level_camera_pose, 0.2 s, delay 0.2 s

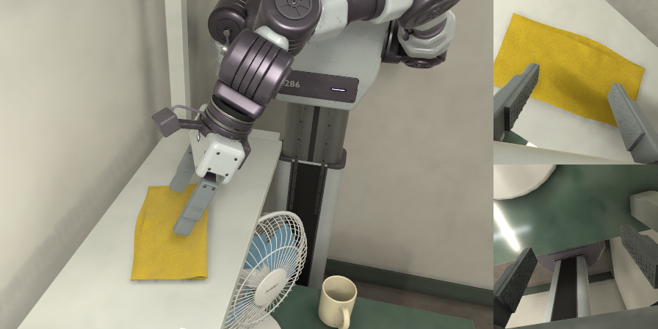R -13 841 803, 0 100 0, -97 0 23, 104. L -79 420 505, -44 90 -8, -19 0 98, 84. Camera 919, 2 57 82, 100 -4 0
R497710451500600500403500523104 L480605376456590492481500598084

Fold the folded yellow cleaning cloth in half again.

L481609375456590497494500600084
